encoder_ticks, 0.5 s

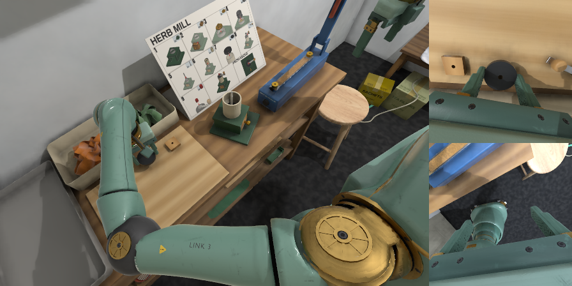R joints 137 55 -101 119 154 -118 103, 424 -238 245, 0 0 -100, 0 -100 0, 110. L joints 79 61 -62 79 116 -115 -123, 552 456 51, 0 0 -100, -7 100 0, 57. Torso joints 228. Base. Camera 158 376 641, 47 -19 -86, -48 -87 -7
3604,2675,899,3403,3806,709,3220,110,2946,2738,1339,2942,3363,739,646,57,228,0,0,2048

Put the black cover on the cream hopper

3604,2675,899,3403,3805,709,3220,110,3065,2679,1277,3075,3490,615,920,47,228,0,0,2048
